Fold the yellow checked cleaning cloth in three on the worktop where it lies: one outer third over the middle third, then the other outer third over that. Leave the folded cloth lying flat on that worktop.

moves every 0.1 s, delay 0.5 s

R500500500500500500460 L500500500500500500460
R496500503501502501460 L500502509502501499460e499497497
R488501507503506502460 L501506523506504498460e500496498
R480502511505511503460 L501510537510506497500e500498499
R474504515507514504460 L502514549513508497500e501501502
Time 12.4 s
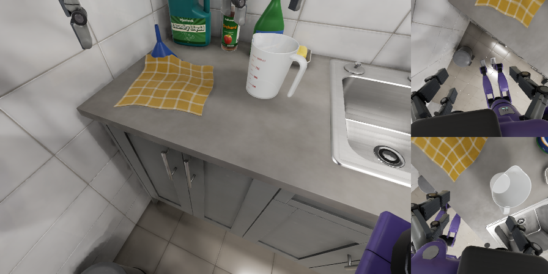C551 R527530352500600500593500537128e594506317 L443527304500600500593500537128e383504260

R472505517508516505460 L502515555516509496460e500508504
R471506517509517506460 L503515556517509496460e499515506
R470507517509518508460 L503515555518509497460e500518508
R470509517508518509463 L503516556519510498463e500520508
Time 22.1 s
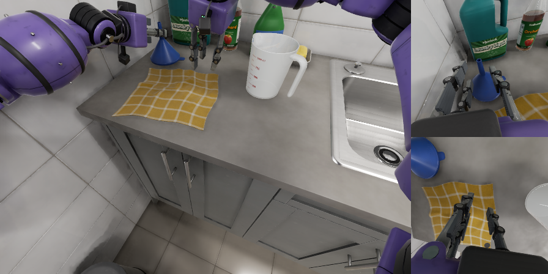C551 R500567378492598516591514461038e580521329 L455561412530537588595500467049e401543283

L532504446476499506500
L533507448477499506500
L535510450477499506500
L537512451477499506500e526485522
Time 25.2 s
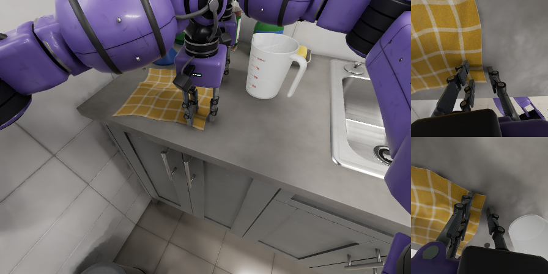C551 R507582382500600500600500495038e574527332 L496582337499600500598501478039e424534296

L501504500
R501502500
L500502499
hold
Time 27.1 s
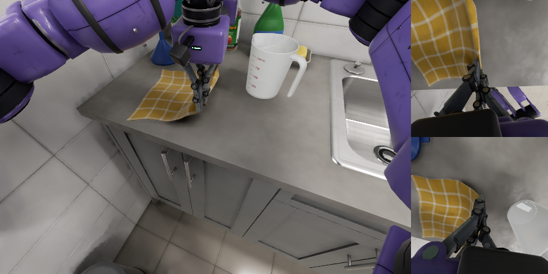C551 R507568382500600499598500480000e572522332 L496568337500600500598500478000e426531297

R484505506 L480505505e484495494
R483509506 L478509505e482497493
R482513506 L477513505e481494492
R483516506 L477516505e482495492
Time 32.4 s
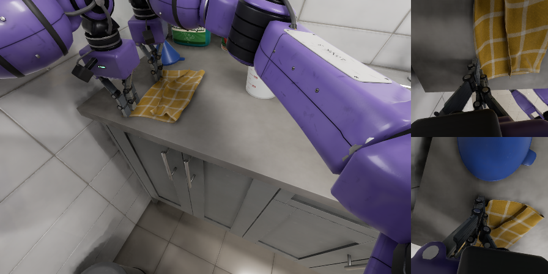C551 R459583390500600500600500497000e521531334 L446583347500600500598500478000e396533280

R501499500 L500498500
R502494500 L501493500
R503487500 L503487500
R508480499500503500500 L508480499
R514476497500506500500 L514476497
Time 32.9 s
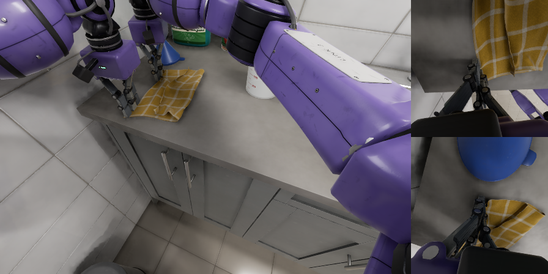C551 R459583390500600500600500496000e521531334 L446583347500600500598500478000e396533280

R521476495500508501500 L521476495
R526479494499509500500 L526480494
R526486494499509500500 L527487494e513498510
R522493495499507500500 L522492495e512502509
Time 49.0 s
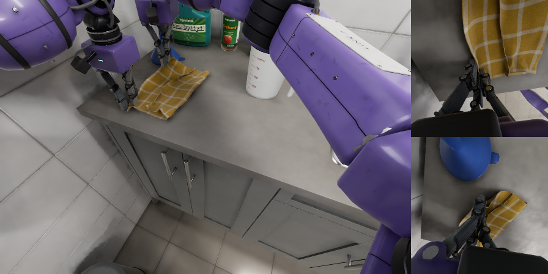C551 R467572392500600500598500479000e528526336 L444583354500600500594500465002e399531283

R509495501 L519476496500494501500e510493507
R511495501 L523480495500493500500e512501509
R510497501 L522488495500493500500e511503508
R508498500 L518493496499495500500e510505507
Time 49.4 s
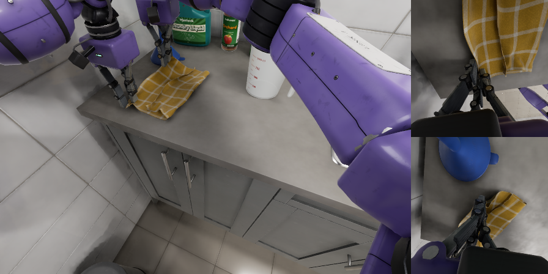C551 R467571392500600500598500479000e528526336 L445579353500600500594500465002e400529283

R505498500 L510497498e506504504
L503499500500499500500e502502501
hold
R499501500
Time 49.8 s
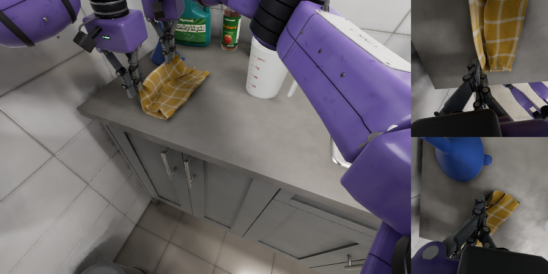C551 R471569392500600500598500479000e531525336 L454570351500600500597501475000e403526286

hold
L500501500
R500500500
L499501499
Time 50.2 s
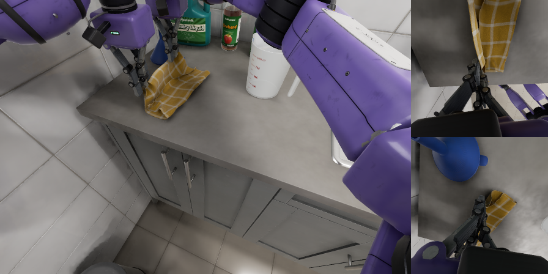C551 R473568392500600500598501479000e534525336 L458568351499600500598501478000e406528288

hold
hold
hold
R512503497500506500500 L507503499500506500500e502497501
R525507494500513500500 L515506498500512500500e505497503
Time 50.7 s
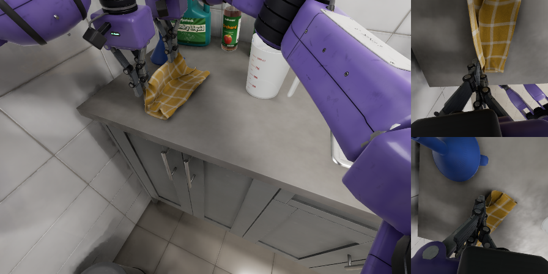C551 R473568392500600500598500479000e534525336 L458569351499600500598501478000e406528288

R535511493500515500500 L521510498500515500500
R535515492499514500500 L521514498499514500500
R528516493499511500500 L516515498499511500500e506503503
R521515495499507500520 L511515498500507500520e504502502
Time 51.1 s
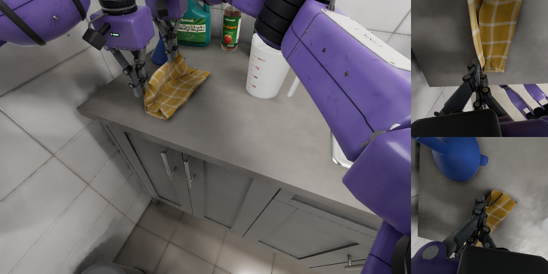C551 R473569392500600500598500478000e534525336 L458569351499600500597501477000e406528287

R512510497 L506510498e500502500
R505505498500501500531 L502505499500501499531
R501502499 L500502500
R500499500500500500533 L500499500500500500533
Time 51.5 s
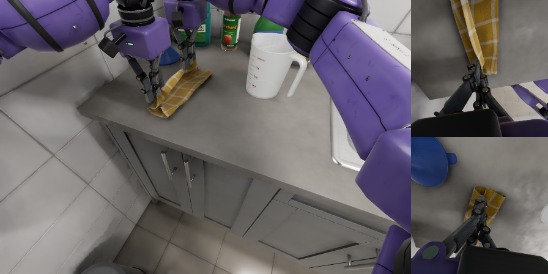C551 R487574389500600500591500458000e549529337 L466574350499600499591500458000e409529289

R501499500 L501498498
R503498500 L502497498
R507497499 L504498495
R510498499 L506498492
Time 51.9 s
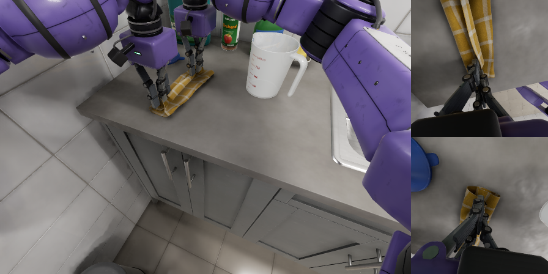C551 R492577388500600500589500454002e557531336 L468577349500600500588500453000e410529290

R513498499 L508498490
R514497499500500500505 L509496490500500500505
R512491499 L508491491
R509484499500500500531 L505484492500500500531
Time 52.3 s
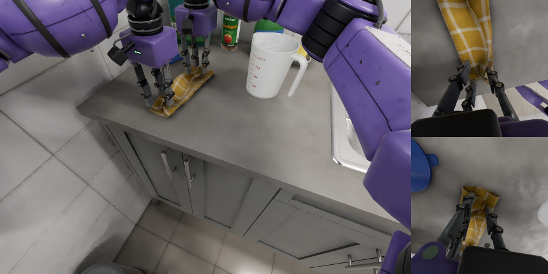C551 R492576388500600500589500454033e557531336 L469577348500600500589500453033e410529290

R505475502 L500475493e501492500
R503469506499500500540 L496469495500500500540e498491498
R499468509499500500540e487478501 L492469495500500500540e496488497
R498473510500500499525e487475500 L490473495499500500523e496493497
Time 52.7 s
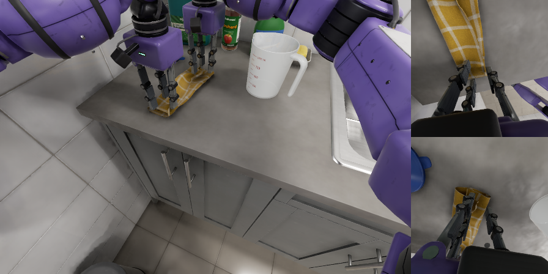C551 R498575387500600500589500454033e562531335 L473575344499600500589501453033e410528290

R499482508e490486500 L494482497e500497500
R500495503e495502501 L498495499
Re496512502 L500501501
R499497503500500500532 L497497500500500500532
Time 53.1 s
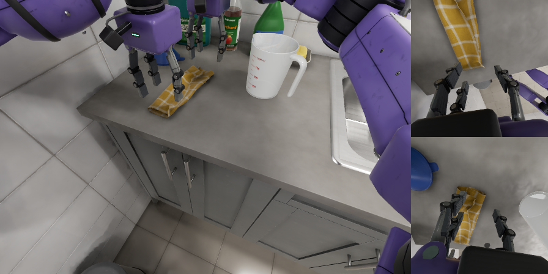C551 R500564389499600499589501454081e562526335 L472564341499600501589501454083e410525290

R498490507e490491501 L492490498
R497488508e491485499 L491489497
L495494498
R500499501 L500499500
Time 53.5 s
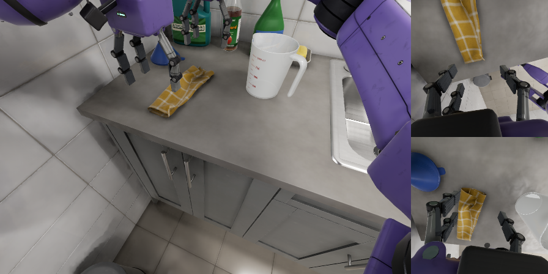C551 R500558391500600500589500454096e558520335 L470558340500600500589500454096e409523289

hold
hold
hold
hold
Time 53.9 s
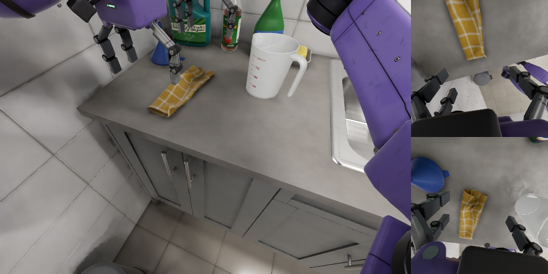C551 R499554394500600500589500454128e554519336 L467554340500600500589500454128e407522288

L500499500
hold
hold
hold
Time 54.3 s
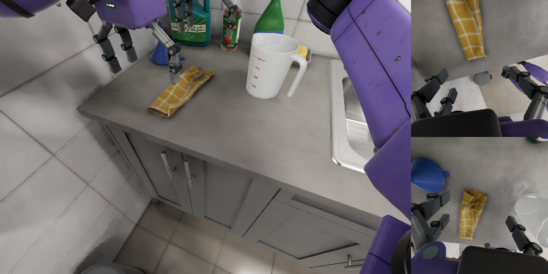C551 R499554394500600500589500454128e554518335 L467555340500600500589500454128e407521288

R493503497500500500460 L500502502500500500460
R486506493500500500460e498500500 L501506504500500500460e502497501
R480510490500500500460e497499500 L501511506500500500460e502497501
R478513488e494501502 L501514508e502498501
R478519488 L501518507e501501501
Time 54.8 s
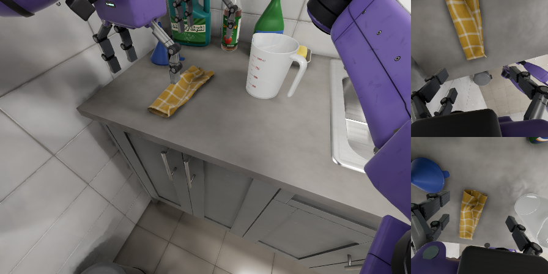C551 R499554394500600500589500454128e554518335 L467554339500600500589500453128e407521288

R481523490500500500460 L501522506500500500460e500501500
R486526493500500500460 L501526505500500500460e498502499
R490527495500500501460 L501527503501500500460e497507499
R495524496499500501460 L500523501501500500460e498510500
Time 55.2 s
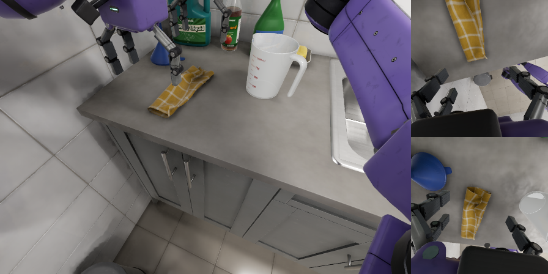C551 R494557391500600500589500454128e553518336 L467557341499600500589500453128e408521288

R497515499500500501460 L500516501500500499460e499508500
R499509499500500500460 L500509500500500499460
R500503500500500500476 L500503500500500500460
R500500500
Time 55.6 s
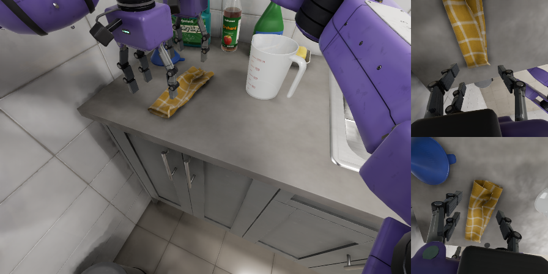C551 R485567387500600500589500454085e551522336 L468567344499600499588500453088e408521288

hold
R500502500 L500501500
R498508501 L500508500
R496514502 L500515500
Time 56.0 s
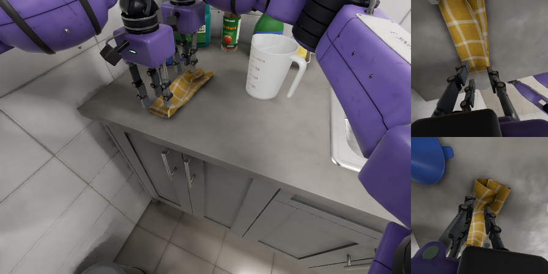C551 R484575386500600500589500454019e551526337 L468575344500600500588500453028e407525288

R498515501 L500515500
R501511500 L500511500
R506506497 L500507500
R509503495 L500504500
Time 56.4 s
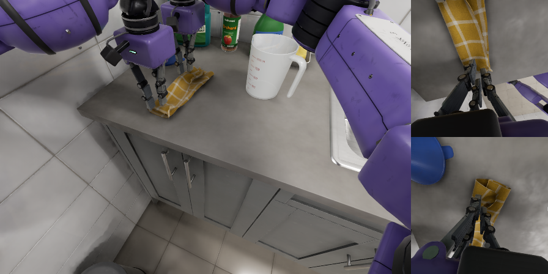C551 R484575386500600500589500454006e551527337 L468575345500600500588500453006e407525288

R510502495 L500502500
R510501495500500500512 L500501500500499500512
R509500495 L502500498
R507500495500500500526 L505500497500500500526
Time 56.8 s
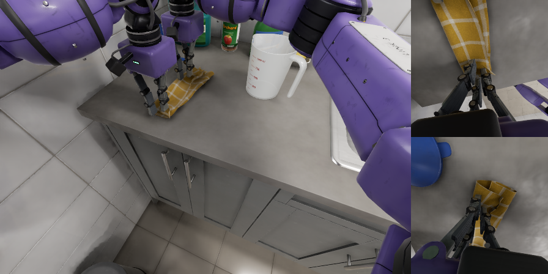C551 R483581386500600500589500454006e551529337 L468580344500600499588500453006e407528288

R507500496 L507500496
R507500497499500500520 L507499496500500500531
R505500498 L505499497
R504499498 L503499498
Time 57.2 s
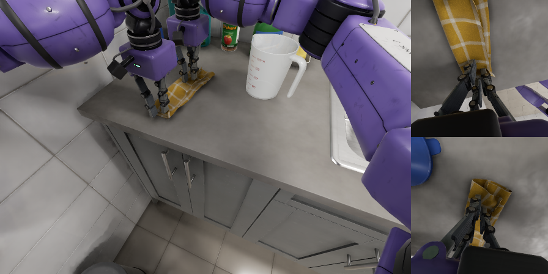C551 R487582384500600500589500454006e556530336 L468582344500600500589500454006e407529288

L502499499
R501498499500500500503 L502498500500500500503
R501493499 L501493500
R501485500500500500523 L499485500500500500523
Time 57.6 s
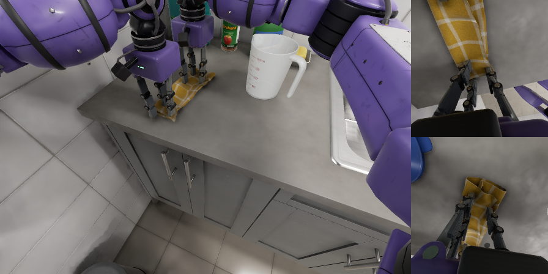C551 R490582382500600500589500454038e560530335 L471581343500600500589500454037e407529288

R502475502 L497475498
R503468505500500500540 L496468496500500500540e499489499
R504466507500500500532 L495467494500500500532
R504471508500500499540 L494470494500500500540e498491498
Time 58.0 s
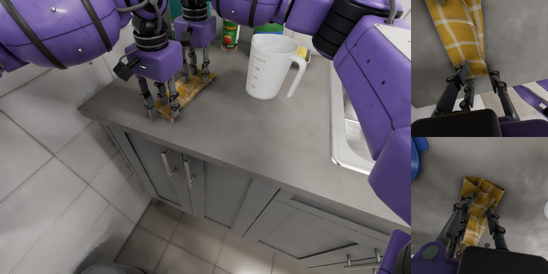C551 R491581382500600500589500454041e561530335 L472581342500600500589500454041e408529289

R504478508500500499537 L494477493500500500536e495492496
R503485507 L494486493e496495497
R503493504500500500500 L496493496e497500498
hold
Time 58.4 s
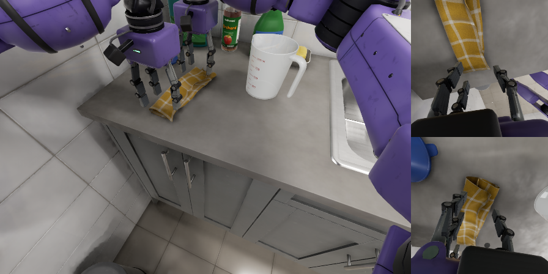C551 R492571383499600500589501454074e561525335 L471571341500600500589500454074e407524288

R501502501 L500501500
hold
R499500500
hold
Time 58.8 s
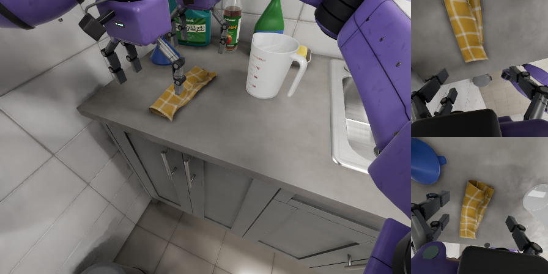C551 R494561386500600499589500454128e558520335 L468560338500600500589500454128e405521287

hold
hold
hold
hold
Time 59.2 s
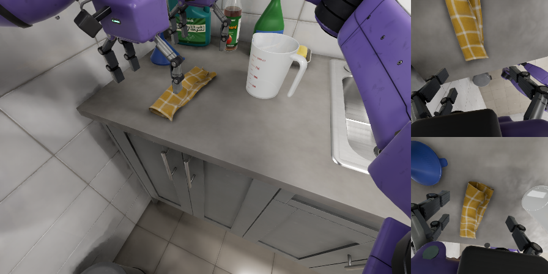C551 R495560386500600500589500454128e558520335 L468559338500600500589500454128e405521286

hold
hold
hold
hold
